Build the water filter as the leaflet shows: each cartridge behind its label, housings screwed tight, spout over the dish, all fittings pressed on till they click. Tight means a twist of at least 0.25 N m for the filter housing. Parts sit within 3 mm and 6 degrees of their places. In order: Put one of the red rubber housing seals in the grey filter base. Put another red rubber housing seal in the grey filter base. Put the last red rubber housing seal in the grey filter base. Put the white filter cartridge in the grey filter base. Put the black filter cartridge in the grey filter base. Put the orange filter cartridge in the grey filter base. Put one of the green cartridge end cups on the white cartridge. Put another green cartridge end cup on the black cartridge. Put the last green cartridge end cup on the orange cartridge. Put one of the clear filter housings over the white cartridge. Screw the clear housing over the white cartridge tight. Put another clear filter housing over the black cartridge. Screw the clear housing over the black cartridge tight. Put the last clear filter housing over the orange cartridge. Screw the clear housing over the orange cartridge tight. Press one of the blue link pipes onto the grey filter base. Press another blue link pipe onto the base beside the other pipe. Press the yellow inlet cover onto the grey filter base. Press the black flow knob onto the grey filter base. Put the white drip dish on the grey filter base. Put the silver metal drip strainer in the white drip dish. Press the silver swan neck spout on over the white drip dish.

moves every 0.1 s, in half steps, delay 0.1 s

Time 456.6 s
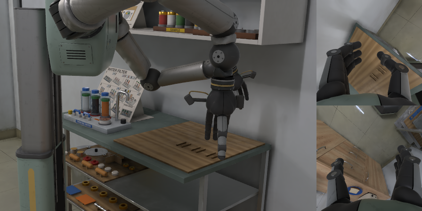C513 R538580493499600500503500600126t500425645i523574647m500574647r477574647e492478445 L587587655539588528476539411038t500529645i523473646m500473647r477473646e489567663

hold
hold
B499501500
B496503500
B491507500
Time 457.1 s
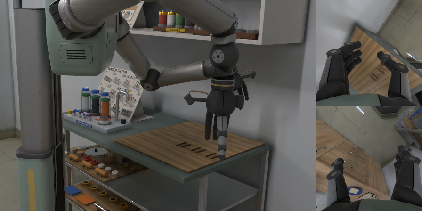C513 R538580493499600500503500600126t500425645i523574647m500574647r477574647e492478445 L587587655539588528476539411038t500529645i523473646m500473647r477473646e489567663

B486512500
B482516500
B477519500
B473522499
